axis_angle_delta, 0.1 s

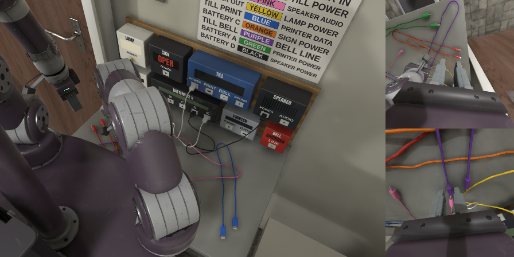R 367 96 27, 28 -25 -93, 66 75 -1, 23. L 270 286 207, 12 -6 -99, 42 91 0, 24. Base. Camera -130 -312 896, 57 26 -78, 48 -87 6

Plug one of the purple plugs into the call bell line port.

right position: -0.1 0.0 -0.7; rotation: 0.56 -0.51 0.65 0.2
left position: 0.0 0.0 0.0
base: 0.0 0.0 0.0
